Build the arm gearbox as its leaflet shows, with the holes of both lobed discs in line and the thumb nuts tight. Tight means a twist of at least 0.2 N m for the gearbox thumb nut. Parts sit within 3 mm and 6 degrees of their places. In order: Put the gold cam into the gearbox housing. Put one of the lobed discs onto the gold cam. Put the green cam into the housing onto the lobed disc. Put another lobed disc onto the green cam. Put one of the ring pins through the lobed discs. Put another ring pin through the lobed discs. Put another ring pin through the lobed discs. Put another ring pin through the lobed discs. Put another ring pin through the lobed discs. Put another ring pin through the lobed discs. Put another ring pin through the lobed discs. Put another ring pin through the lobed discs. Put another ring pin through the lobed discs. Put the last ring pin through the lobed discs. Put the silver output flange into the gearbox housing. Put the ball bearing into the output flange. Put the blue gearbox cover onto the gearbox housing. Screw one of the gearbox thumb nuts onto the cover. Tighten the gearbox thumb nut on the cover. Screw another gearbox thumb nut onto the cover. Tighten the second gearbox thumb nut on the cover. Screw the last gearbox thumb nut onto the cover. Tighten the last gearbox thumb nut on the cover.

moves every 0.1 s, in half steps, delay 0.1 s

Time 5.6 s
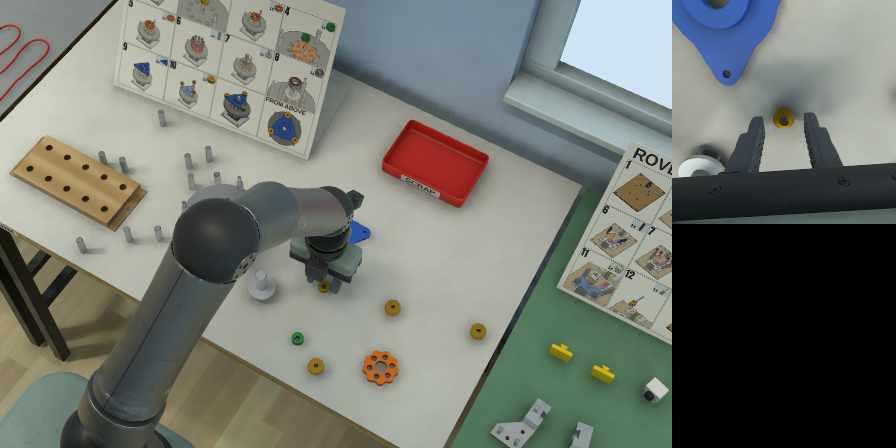C559 R507866441500600500591500459036e473741389

R500520500
R500514500
hold
hold
hold
R500500500500500500464
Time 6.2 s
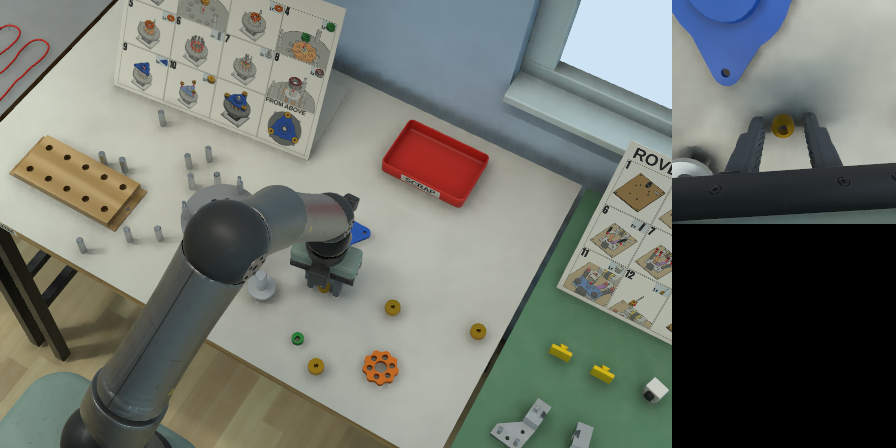C559 R507870441500600500594501465036e475743390

hold
hold
hold
R500488500
R499470502500502500500
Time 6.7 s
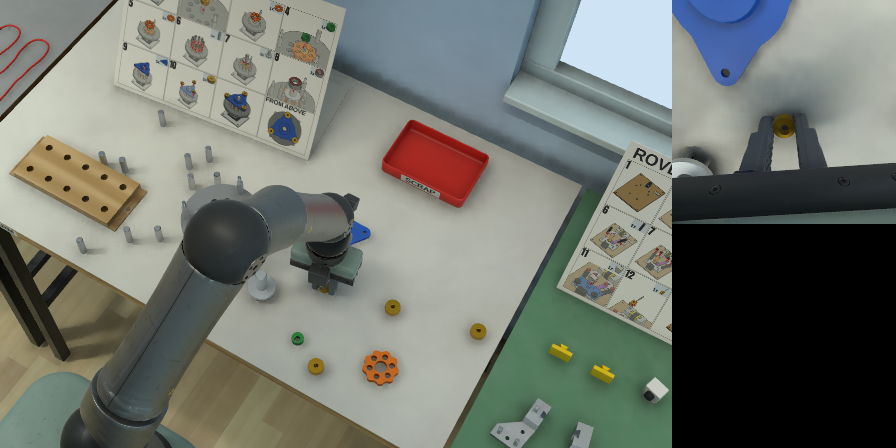C559 R507870441500600500594501465020e475743390

R494450503500518500500
R482430509500540500500
R467418516500562500500
R451416524498578499500
R438424533500588500500
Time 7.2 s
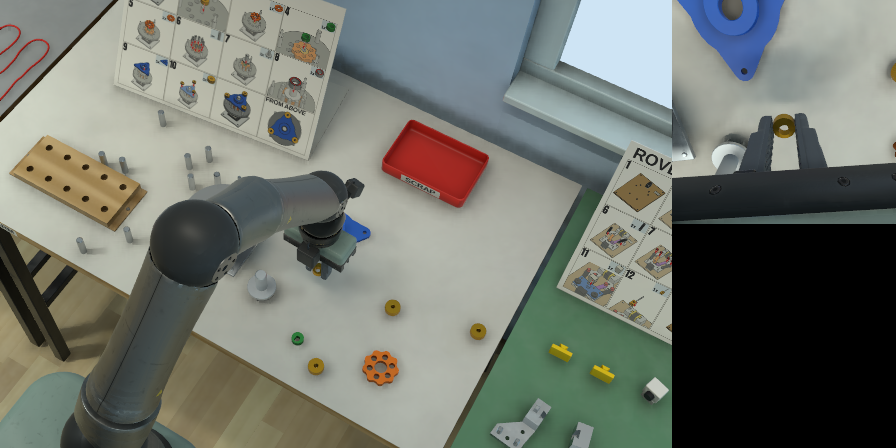C559 R503854443500600501580500440020e465736386

R426434538500594500500
R421444540499598502500
R417452542499600502500
R412462542500598500500
R408474547500594500500
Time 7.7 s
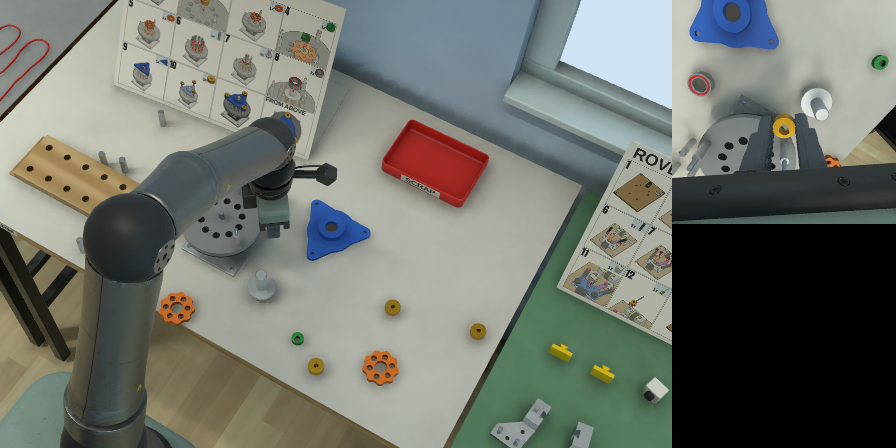C559 R483837453500600500503500400020e448730384

R417498542500584500500
R433532533502570501500
R458548521502550501500
R481546510500528500500
R495530504
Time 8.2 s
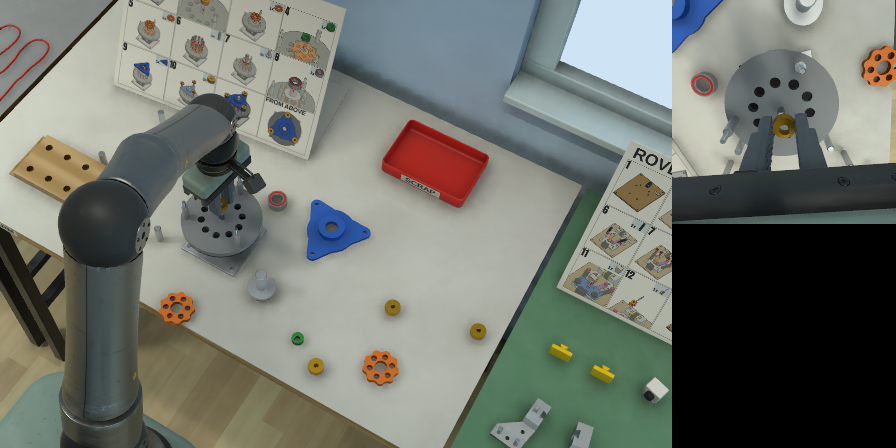C559 R463839463500600500437500423020e442731389

R500514500502502501500
hold
R500500500500500500500
hold
hold
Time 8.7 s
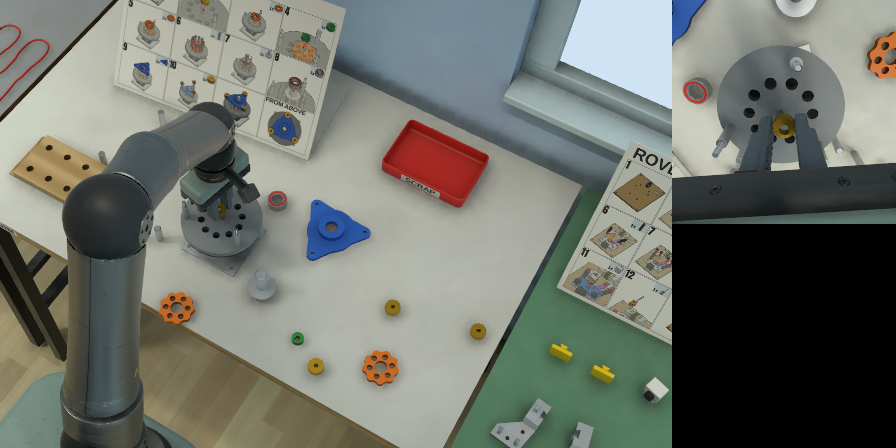C559 R462844463500600500433500426020e443732392

R504506502500498500500
R504512505500496500500
R504514505500496500500
R502514501
R502514501
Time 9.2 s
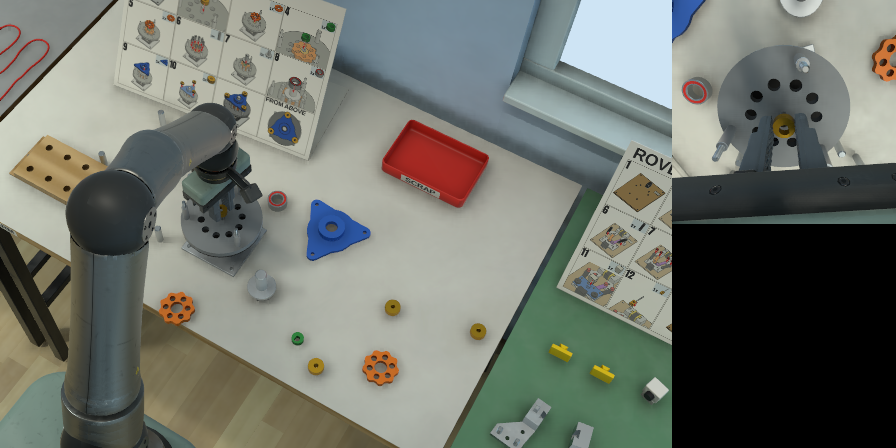C559 R463846464500600500435500424020e443733393

R500516500
R500520500
R500522500
R500514500
hold
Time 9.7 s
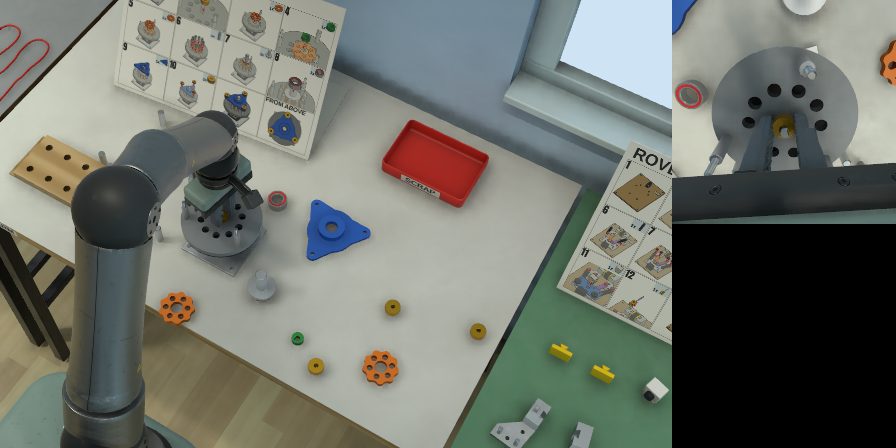C559 R463851464500600500435500424020e444735396

hold
R500502500500500500540
R500502500500500500540
R500502500500500500540
hold
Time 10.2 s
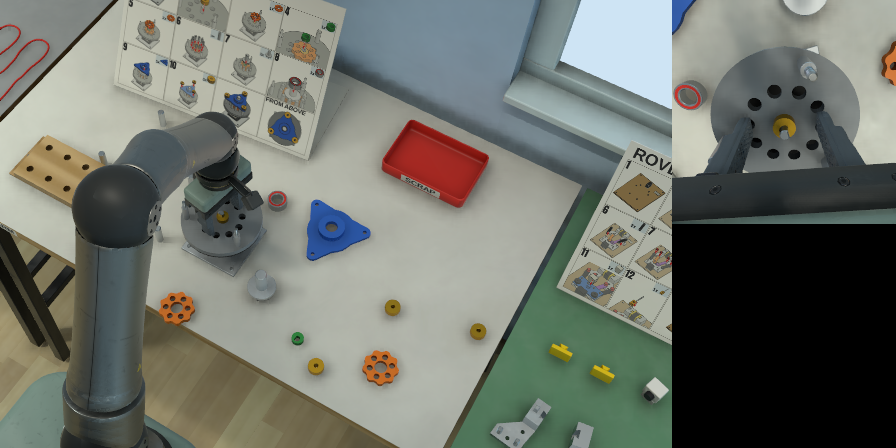C559 R463851464500600500435500424062e444735396

hold
hold
R498492499
R498476499500498500500
R497454494500488500500
R494436486500474500500
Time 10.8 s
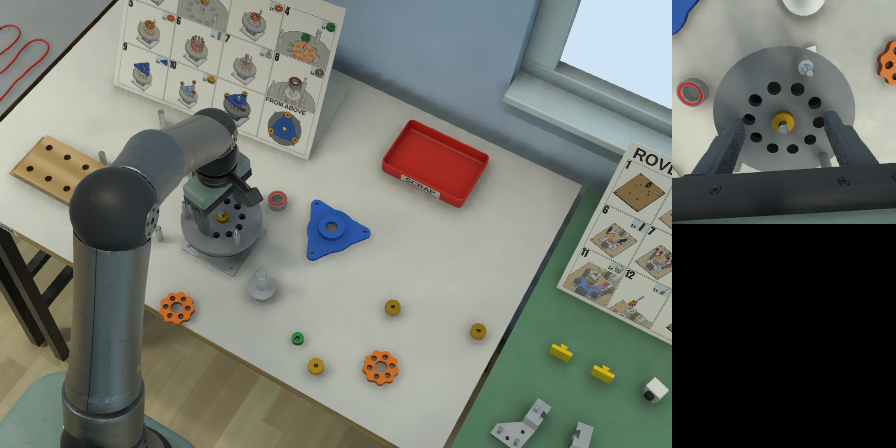C559 R463847464500600500436500423074e444734395

R480442465500458500500
R465470437500444500500
R456504420500434500500
R453532417500430500500
R456552420498430499500
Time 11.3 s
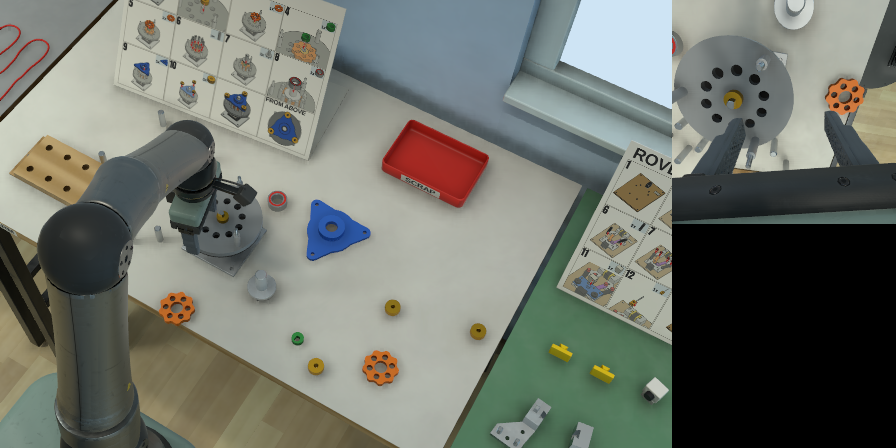C559 R455840449500600501481501402074e439728379

R459562424498430499500
R464566436499436502500
R471568448499446502500
R480562465500462500500
R490548481500478500500
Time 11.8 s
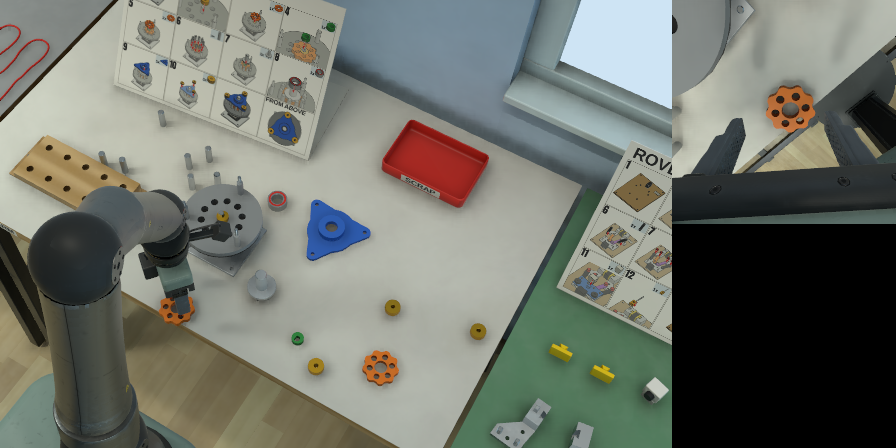C559 R445857431500600500539500408074e437727375

R497530494
R501512498500498500500
hold
hold
hold
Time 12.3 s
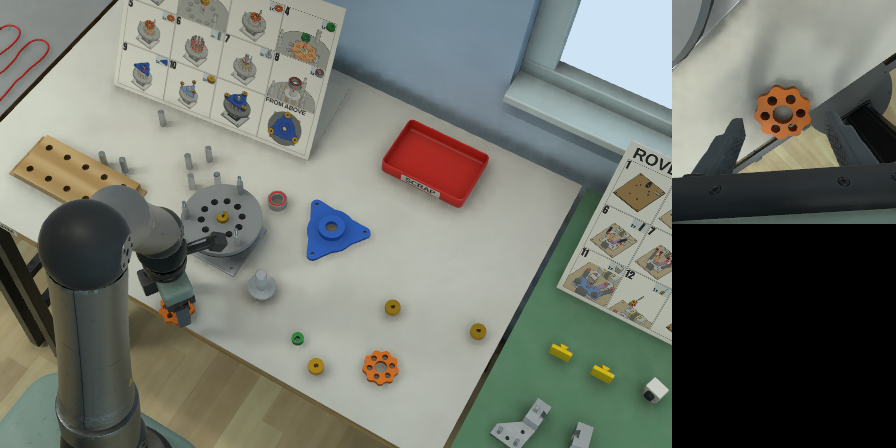C559 R444863429500600500545500411074e439728380

hold
R500506500500482500500
R499514502500462500500
R501518503500456500500
R502520501500458500500
R501524498498472499500
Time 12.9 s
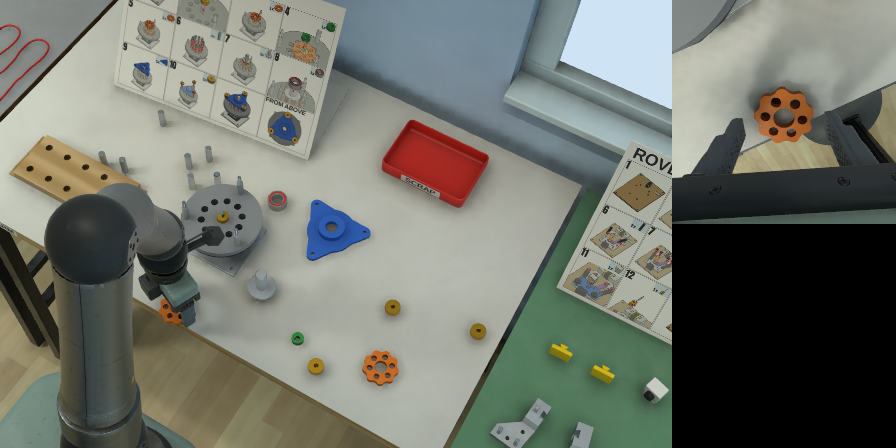C559 R444865430500600501564500423074e440729383

R500524500e517510524
R500514500
R500504500
hold
hold
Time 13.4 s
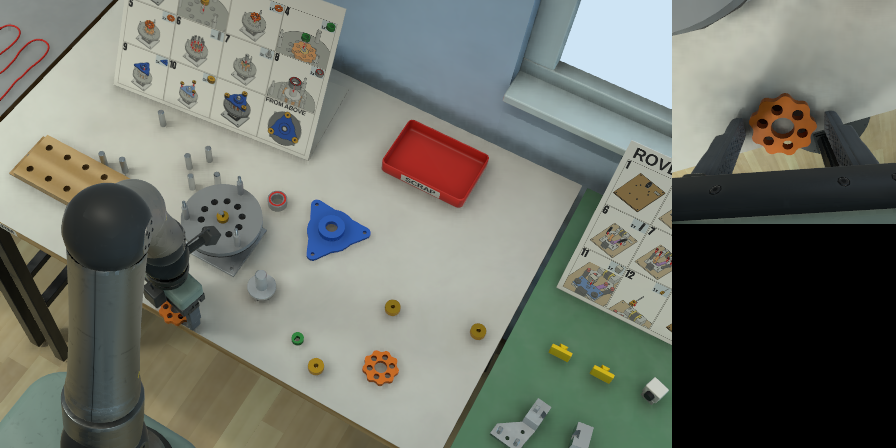C559 R444870429500600500573499431074e443731387

hold
hold
R500500500500500500460
R500500500500500500460
R500500500500500500460
R500500500500500500490
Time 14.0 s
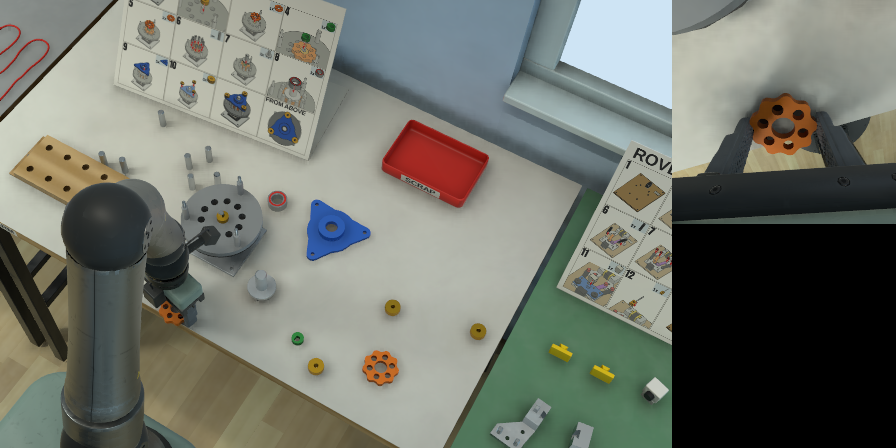C559 R444870429500600500573499431059e443731387

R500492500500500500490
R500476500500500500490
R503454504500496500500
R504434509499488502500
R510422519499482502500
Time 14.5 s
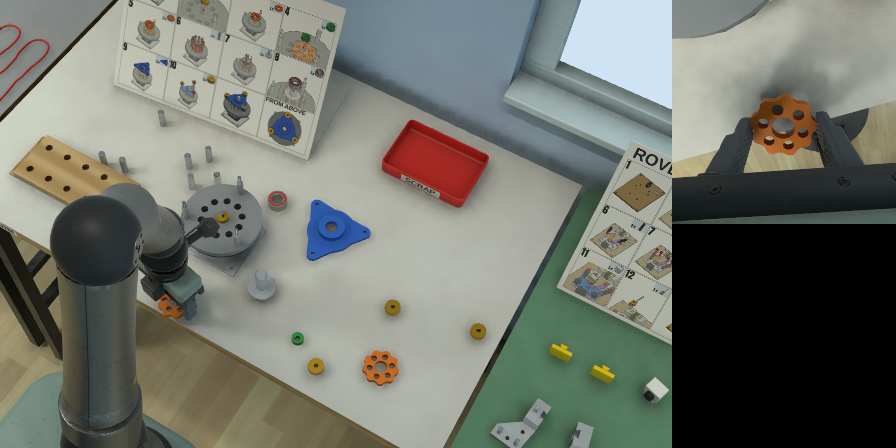C559 R445862430500600500574500433058e441729382

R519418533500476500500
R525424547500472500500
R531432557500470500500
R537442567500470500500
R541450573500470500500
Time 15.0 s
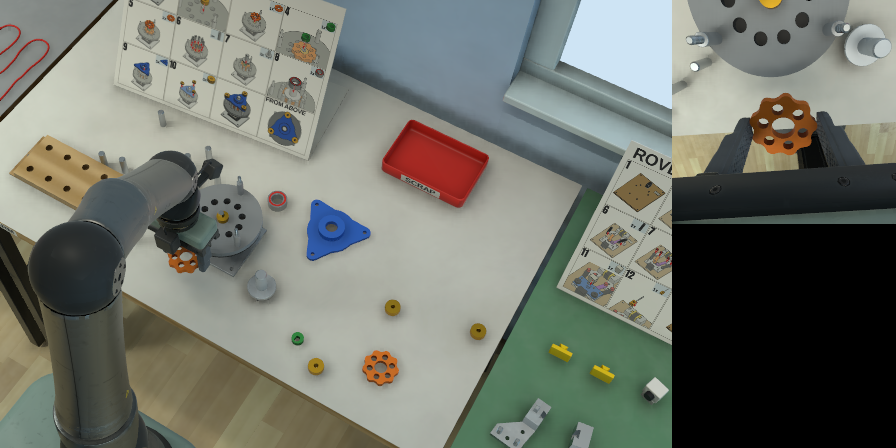C559 R451841442500600500589500454059e438726372

R543468577500470500500
R544488580500472500500
R538516570500476500500
R525548547501480498500
R513558523501486498500
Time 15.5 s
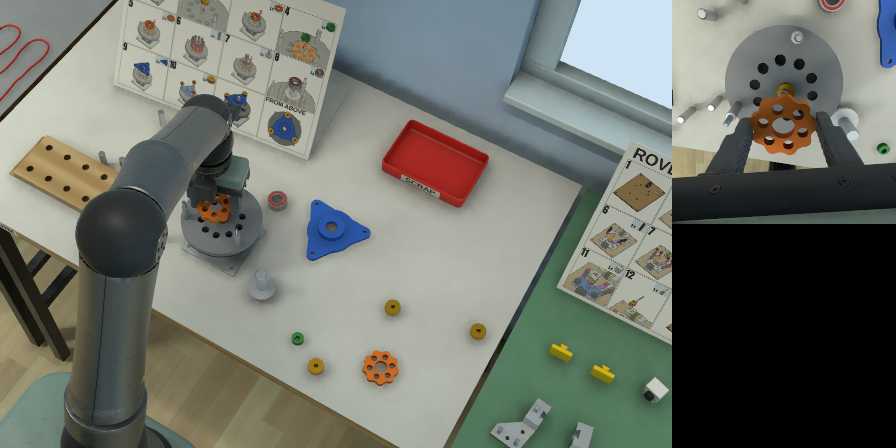C559 R462839462499600499598500478058e447731385

R504546509
R502528501
hold
R498502499
hold
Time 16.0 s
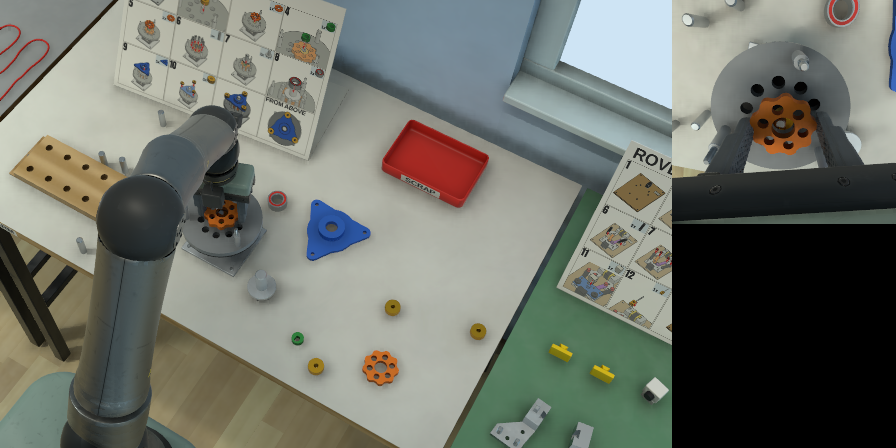C559 R463847464500600499598500482058e452734392

hold
hold
R501502498510500498500
R501506498520500497500
R501506498
R500506500504500500500
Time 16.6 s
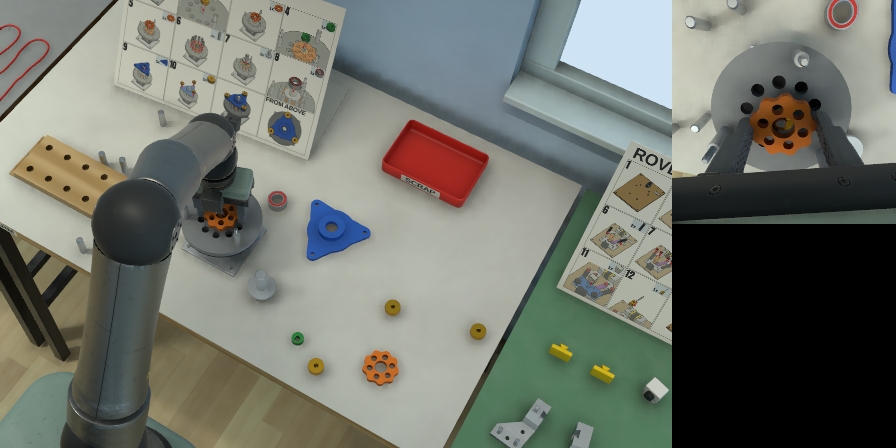C559 R463848463501600507598500482058e450733390

R501506503
R501504503
R500504504
R502504505
R500506504498500499500
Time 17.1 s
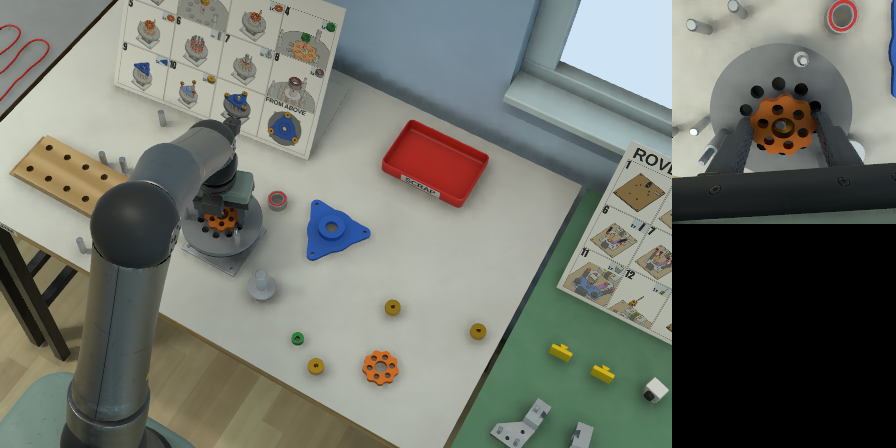C559 R463849464501600509598500483058e451733390

R501506503496500500500
R502504501490500502500
R501504498487500502500
R501508498
R500508500496500500500
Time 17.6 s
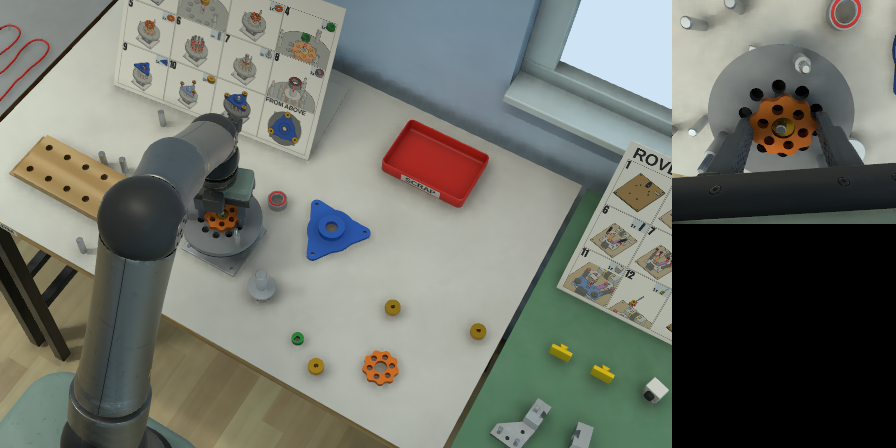C559 R463850464500600502598500483058e452735393

hold
R500504500
hold
hold
R498504499500500500512
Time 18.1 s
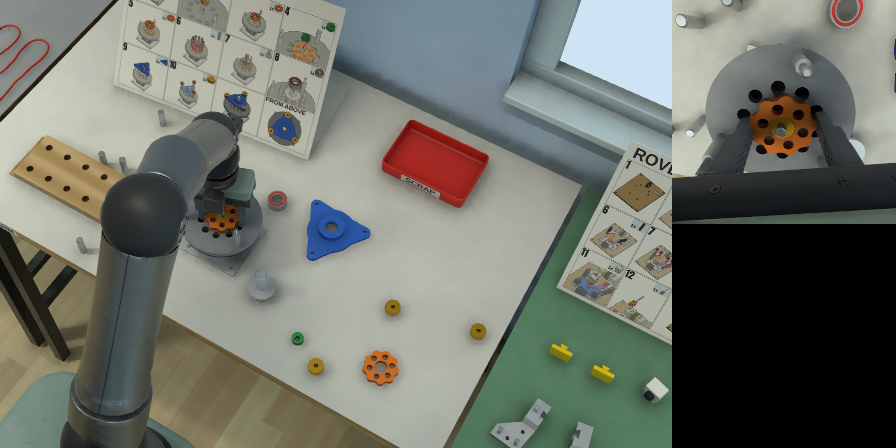C559 R463851464500600500598500483058e452735394

hold
hold
hold
R501494498
R501478498
R502454496500498500500
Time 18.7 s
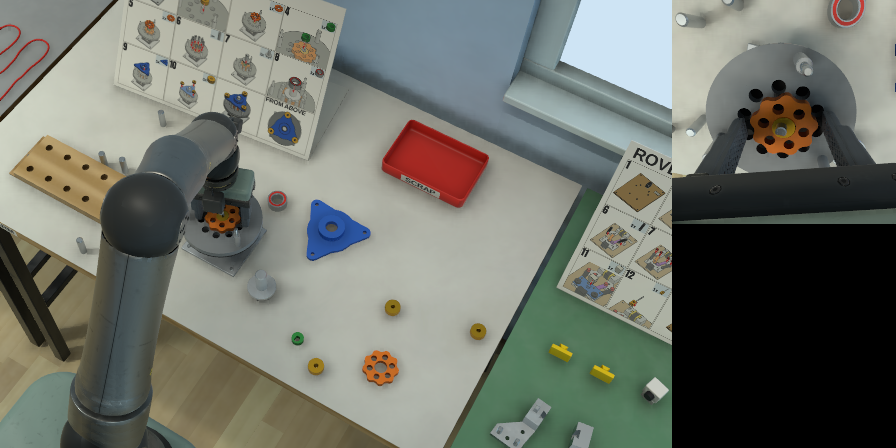C559 R463850464500600500598500483070e452735394

R506430492500494500500
R517424477500492500500
R530430455500490500500
R543456435499488502500
R554490422500486500500
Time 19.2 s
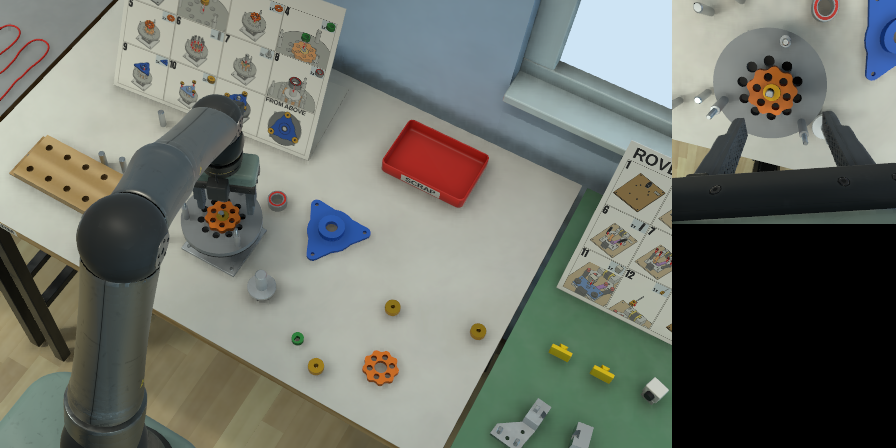C559 R467833458500600501599500488070e447730382

R556518419498486499500
R555534421498486499500
R554546422500484500500
R552550423500484500500
R550554427498486499500
